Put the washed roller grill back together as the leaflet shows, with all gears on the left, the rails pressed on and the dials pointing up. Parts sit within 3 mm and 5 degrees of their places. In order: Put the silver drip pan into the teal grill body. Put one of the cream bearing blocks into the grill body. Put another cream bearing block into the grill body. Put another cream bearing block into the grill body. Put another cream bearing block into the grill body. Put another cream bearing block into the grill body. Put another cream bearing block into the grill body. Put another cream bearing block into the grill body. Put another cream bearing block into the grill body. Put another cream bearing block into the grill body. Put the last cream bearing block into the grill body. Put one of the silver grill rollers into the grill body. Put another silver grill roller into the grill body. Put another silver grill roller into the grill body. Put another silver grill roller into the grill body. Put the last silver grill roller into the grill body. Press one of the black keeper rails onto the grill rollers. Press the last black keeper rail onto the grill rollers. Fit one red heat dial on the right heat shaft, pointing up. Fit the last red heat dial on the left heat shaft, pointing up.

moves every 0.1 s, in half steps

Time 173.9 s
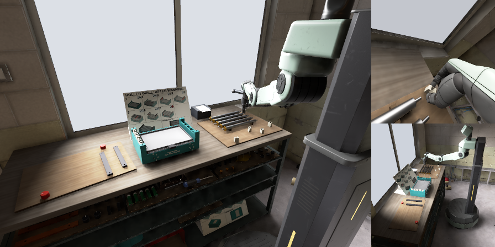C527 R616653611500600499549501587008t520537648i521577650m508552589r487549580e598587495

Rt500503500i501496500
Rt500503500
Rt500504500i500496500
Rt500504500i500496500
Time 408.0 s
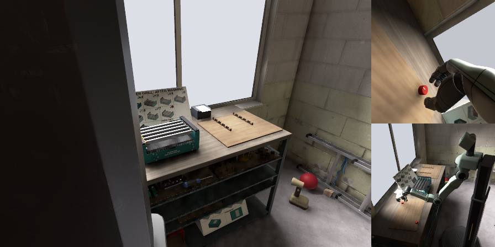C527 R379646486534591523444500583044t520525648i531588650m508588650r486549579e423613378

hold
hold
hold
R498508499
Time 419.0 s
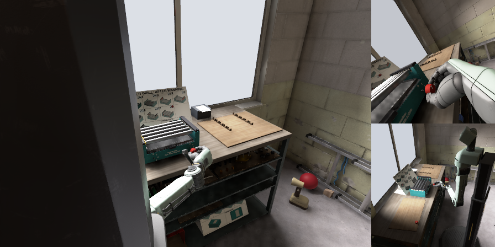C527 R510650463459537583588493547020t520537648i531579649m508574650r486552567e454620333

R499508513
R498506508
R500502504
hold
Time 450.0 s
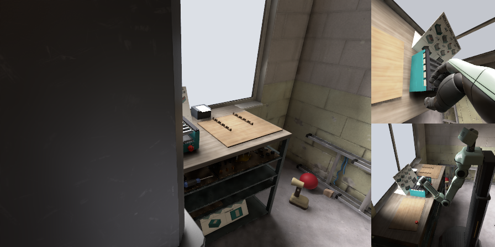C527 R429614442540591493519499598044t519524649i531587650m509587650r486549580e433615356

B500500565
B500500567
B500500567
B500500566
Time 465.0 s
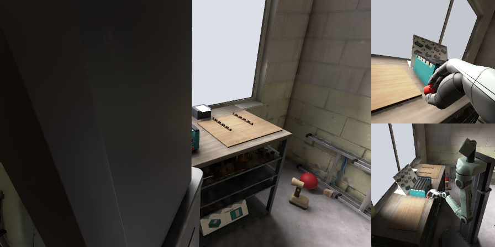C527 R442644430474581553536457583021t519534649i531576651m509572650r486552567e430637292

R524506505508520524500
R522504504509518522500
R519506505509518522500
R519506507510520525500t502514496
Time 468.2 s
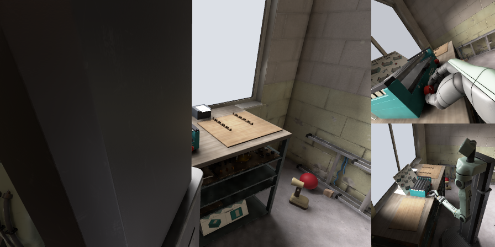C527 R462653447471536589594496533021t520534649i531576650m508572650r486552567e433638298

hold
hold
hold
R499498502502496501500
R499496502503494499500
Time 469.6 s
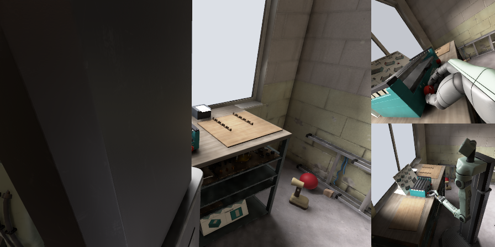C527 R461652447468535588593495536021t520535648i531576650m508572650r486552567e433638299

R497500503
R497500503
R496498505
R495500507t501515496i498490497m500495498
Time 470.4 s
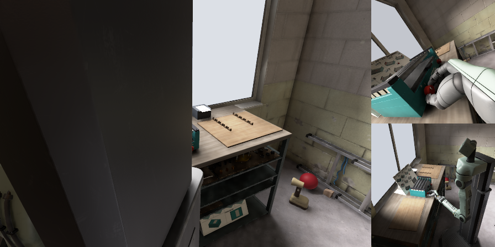C527 R460652448469535588593495535020t519534648i531575650m508572649r486552567e433638299

R499500504i498489497
R502500501
R503500499499498502500
R503500499
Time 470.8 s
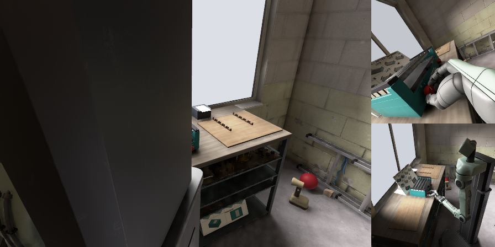C527 R461652447468535588593495536020t519535648i531576650m508572650r486552567e433638299

R503500499499498502500t503516496i498489497m500495498
Rt502514497i498491498m500496499
hold
Ri498490497
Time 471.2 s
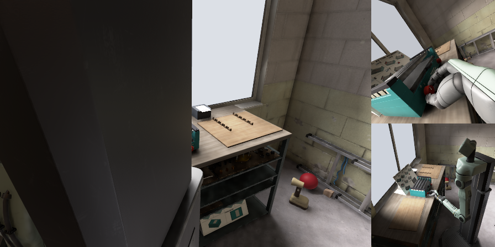C527 R461652447467535588593496537021t520535649i531576651m508573650r486552567e432638299

hold
hold
R502500501
R501500503
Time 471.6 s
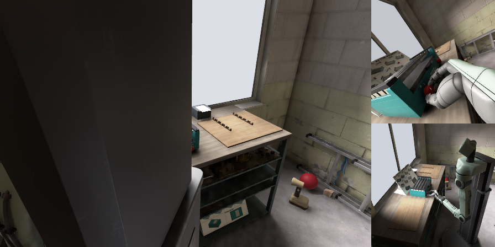C527 R461652447467535588593496537021t520534649i530576651m508572650r486552567e432638299

R500500504
R499500504
hold
R499500502
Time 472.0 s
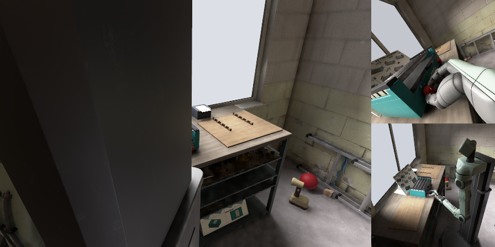C527 R461652448467535588593496537021t519534649i530576651m508572650r486552567e433638300

R499500504
R498500506
R498500506
R499500504
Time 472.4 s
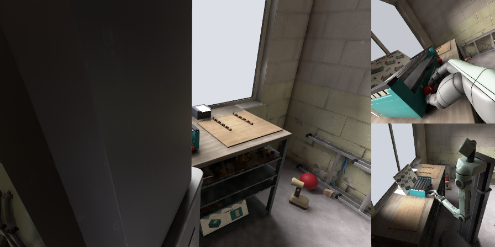C527 R461652449467535588593496537021t519534649i530576651m508572650r486552567e433639301

R499500502
hold
hold
R499500504
hold
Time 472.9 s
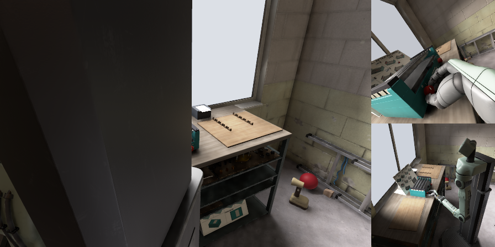C527 R460652450467535588593496537021t519534649i530576651m508572650r486552567e433639301

R499498504
R498498506t503516495m500495498
R498498506t503516496i499491497
R498498506t503517495i499490497
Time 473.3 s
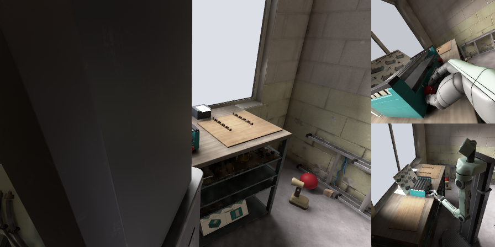C527 R460652450467535588593496537021t519534649i530575650m508572650r486552567e433639301

R495498507t503519495i498489497m500494498
R495498509t503520494m500493497
hold
hold
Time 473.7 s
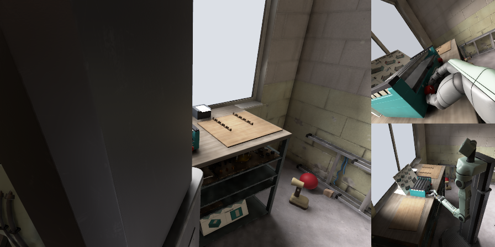C527 R460652450467535588593496536020t519535648i530576651m509573650r486552567e433639301

hold
R497498507
R498498506
R499498504
R497500501
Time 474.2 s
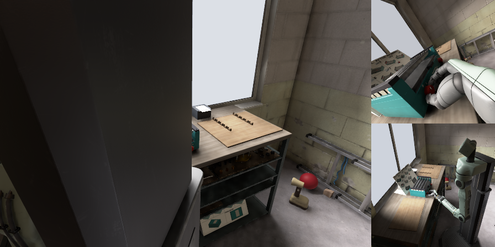C527 R460652450467535588593497537020t519535648i530576651m509573650r486552567e433639301

R500500500
R501500498
R501500496
R502500494t503513497i499490497m499495498
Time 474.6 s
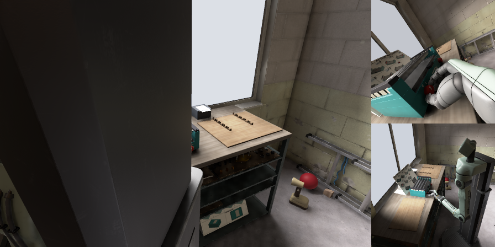C527 R460652450467535588593496537021t520535648i530576651m509573650r486552567e433639301

Rt503515496i499489497m499494498
Rt503517495i498488496
Rt502514496i498490497m500496498
hold
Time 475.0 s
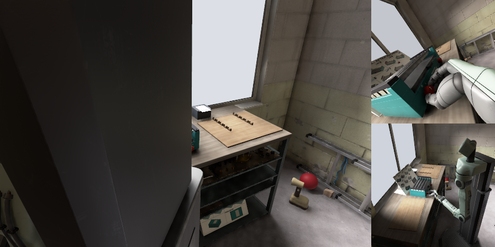C527 R460652449467535588593496537021t520534648i531576651m508572650r486552567e433639300

hold
R499500502501500498500
R497500503502500494500
R496500505
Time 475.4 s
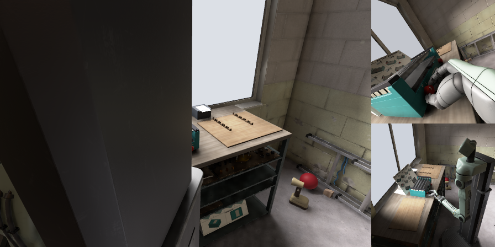C527 R460652449468535588593494537021t520535648i531576651m508572650r486552567e433639301

R496498505
R498498506
R498500506t501514497
R495500507t501515496m500495498
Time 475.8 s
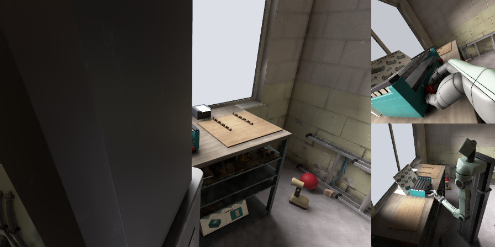C527 R460652450468535588593494537021t520535648i530576651m508573650r486552567e433639301

R496500509t501517496i498488497m500494498
R496500509t502519495i498487496m500493498
R494498511
R493498512i499488496
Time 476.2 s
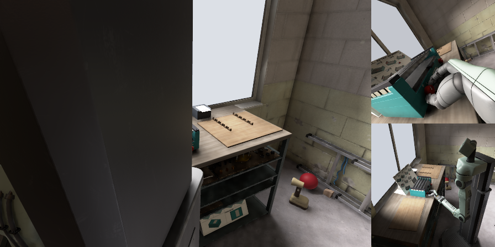C527 R460652450468535588593494536020t519535648i530576651m508572650r486552567e433639301

R493498514
hold
Rt502518495i499489497m499492496
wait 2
R494498511
R495498509
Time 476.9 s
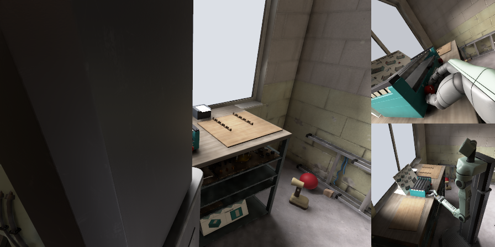C527 R460652450468535588593494536020t520535648i531576650m508572650r486552567e433639301

R495498507
R496498505
R499498502
R500498500
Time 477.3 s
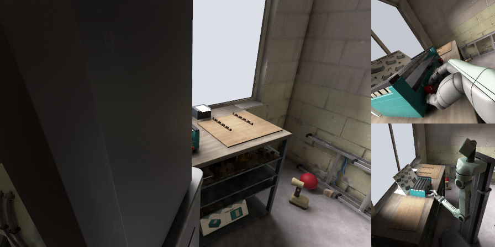C527 R460652450468535588593494536020t520535648i531576650m508572650r486552567e433639301

hold
R501498498
hold
R500498496
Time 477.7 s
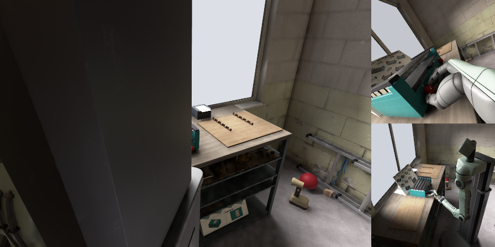C527 R460652450467535588593494537020t520535648i532576651m508572650r486552567e433639301

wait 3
Rt500509498i499494498m500496498
Rt500499500i500499500m500499500
Ri500501500m500501500
hold
Rt500500499i500501500m500501500
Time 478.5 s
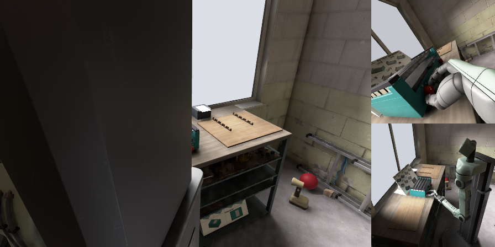C527 R460652449468535588593494537024t520533649i532578651m508574650r486552567e433639300

Rt500499500i500501500
Rt500495500i500505499m500505499r500500501
Rt500492500i499508499m500512499r500498506
Rt500495500i499506499r500497508
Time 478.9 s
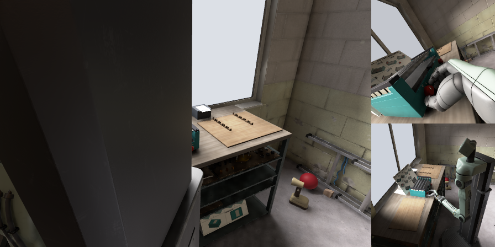C527 R460652449468535588593494537037t520527648i531584650m508583649r486550571e433639300

Ri499502500m500505500r500497508
Rt500501500r500499506
Rr500500504
hold
hold
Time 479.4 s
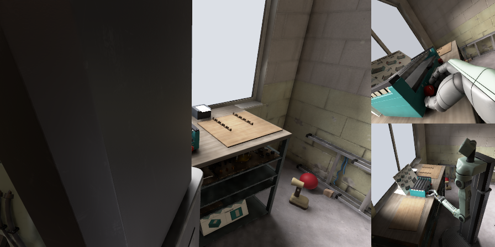C527 R460652449468535588593494537039t520527648i531585650m508585649r486548579e433639300

R504498495t500496500i500504500m500504500
R509498488t500494500i500506500m500506500
R511496481
R511492476
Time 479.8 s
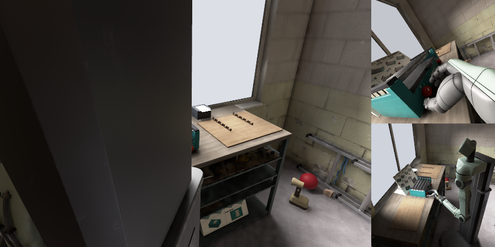C527 R462652447467535588593494537049t520522648i531590650m508590649r486548579e432638298

R510490474499498497500r500500501
R505488474498496493500
R501482479497492486500
R496482483492486482500
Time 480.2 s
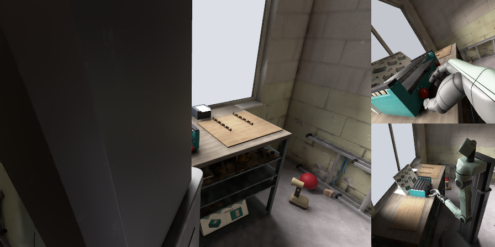C527 R463649441467538586591489540050t520521648i531591650m508591649r486548580e429637294

R493478485493484480500
R487472484492482476500
R483472483493480474500
R480474484493480474500
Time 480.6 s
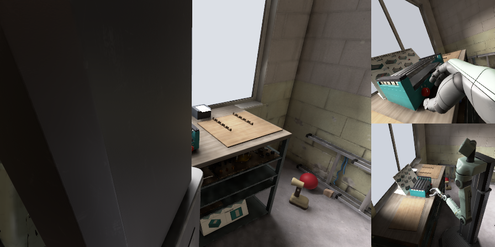C527 R460644437463550579581476553050t520521648i531591650m508591649r486548580e427637293

R478474485491480473500
R471476485491480473500
R467478485492482476500
R466480487492482476500
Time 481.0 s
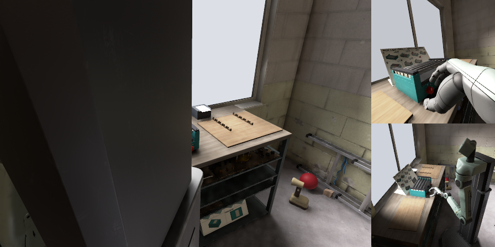C527 R454639433464562570567465566050t520521648i531591650m508591649r486548580e427636292

R466480489490480475500
R464480487490480475500
R463480486492480476500
R463482486492480476500
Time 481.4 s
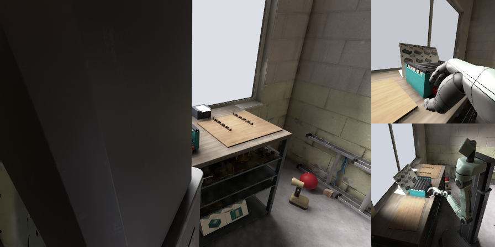C527 R445635430468574560548458577050t520521648i531591650m508591649r486548580e428636292

R464482489492480476500
R462484488490480475500
R461484485490480475500
R460486483492480476500
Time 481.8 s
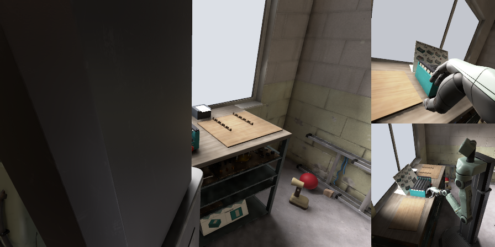C527 R437632426476583550527456586050t520521648i531591650m508591649r486548580e431637293

R464486487493484478500
R474488490494488483500
R485492494495490490500
R494498498
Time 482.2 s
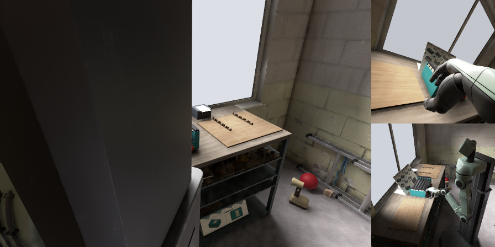C527 R431630423483588545512457589050t520521648i531591650m508591649r486548580e434638295

hold
R500500500
hold
hold
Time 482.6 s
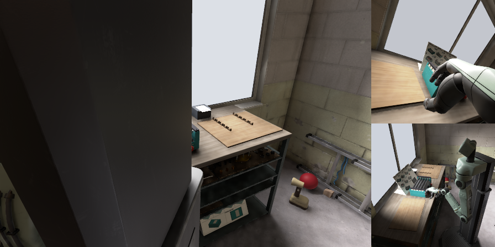C527 R431630423483588544512457590050t520521648i531591650m508591649r486548580e434638296

hold
hold
hold
hold
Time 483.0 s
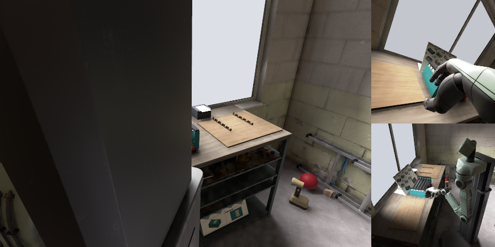C527 R431630423483588544512457590050t520521648i531591650m508591649r486548580e434638296

hold
hold
hold
hold
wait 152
done
